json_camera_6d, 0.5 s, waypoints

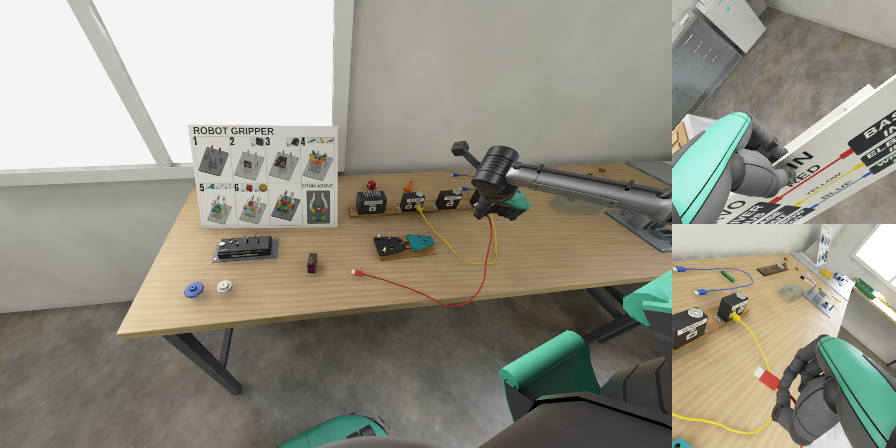R 376 -19 597, 4 61 79, 93 -31 19, 0, tips 17 37 106, 19 50 107, 7 45 63, -10 43 56, -22 42 51. L -608 275 -88, 12 72 68, 99 -3 -15, 0, tips 13 -38 125, 18 -51 125, 3 -52 125, -13 -51 122, -27 -54 109. Base. Camera 535, 3 -72 -69
{"right": {"position": [0.376, -0.019, 0.597], "rotation": [-0.358, -0.734, 0.577, 0.933, -0.308, 0.187], "gripper": 0.000, "thumb": [0.017, 0.037, 0.106], "index": [0.019, 0.050, 0.107], "middle": [0.007, 0.045, 0.063], "ring": [-0.010, 0.043, 0.056], "little": [-0.022, 0.042, 0.051]}, "left": {"position": [-0.608, 0.275, -0.088], "rotation": [0.085, -0.688, 0.721, 0.989, -0.031, -0.146], "gripper": 0.000, "thumb": [0.013, -0.038, 0.125], "index": [0.018, -0.051, 0.125], "middle": [0.003, -0.052, 0.125], "ring": [-0.013, -0.051, 0.122], "little": [-0.027, -0.054, 0.109]}, "base": [0.000, 0.000, 0.000]}

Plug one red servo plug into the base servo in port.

{"right": {"position": [0.286, -0.002, 0.685], "rotation": [-0.077, -0.814, 0.575, 0.992, -0.122, -0.040], "gripper": 0.000, "thumb": [0.018, 0.044, 0.103], "index": [0.020, 0.045, 0.104], "middle": [0.007, 0.045, 0.063], "ring": [-0.010, 0.043, 0.056], "little": [-0.021, 0.041, 0.051]}, "left": {"position": [-0.609, 0.274, -0.088], "rotation": [0.084, -0.687, 0.721, 0.989, -0.032, -0.146], "gripper": 0.000, "thumb": [0.015, -0.058, 0.117], "index": [0.020, -0.036, 0.119], "middle": [0.004, -0.048, 0.122], "ring": [-0.013, -0.050, 0.121], "little": [-0.027, -0.054, 0.109]}, "base": [0.000, 0.000, 0.000]}
